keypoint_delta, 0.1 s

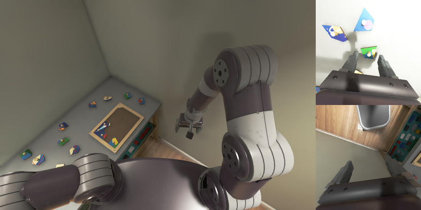R 148 676 308, 0 100 0, -100 0 6, 94. L -655 790 -141, 1 100 1, -79 1 -61, 58. Base. Camera 1599, 0 83 56, 100 0 0

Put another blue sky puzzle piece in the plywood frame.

R500500500 L500502499498499499498500499 B500500500
